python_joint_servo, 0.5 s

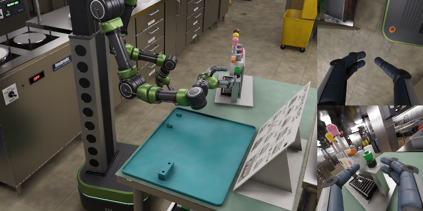R joints 21 14 90 106 -99 30, 634 -183 1067, 72 69 2, 66 -68 -32, 48, tips 0 -33 145, 12 32 146, -12 32 147. L joints 2 -27 109 0 -110 0, 249 227 677, 19 1 -98, -98 -4 -19, 20, tips 0 19 145, 12 -18 147, -12 -18 147. Torso joints 608. Base. Camera 680 -1668 1772, -21 83 -51, 97 24 0
right.servo_j([0.358, 0.242, 1.571, 1.849, -1.732, 0.528])
right.gripper.move(0.048)
right.move_thumb(0.000, -0.033, 0.145)
right.move_index(0.012, 0.032, 0.146)
right.move_middle(-0.012, 0.032, 0.147)
left.servo_j([0.035, -0.476, 1.896, 0.001, -1.922, 0.006])
left.gripper.move(0.020)
left.move_thumb(0.000, 0.019, 0.145)
left.move_index(0.012, -0.018, 0.147)
left.move_middle(-0.012, -0.018, 0.147)
torso.move(0.608)
base.move(0.000, 0.000, 0.000)

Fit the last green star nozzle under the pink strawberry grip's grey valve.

right.servo_j([0.335, 0.284, 1.492, 1.857, -1.773, 0.457])
left.gripper.move(0.021)
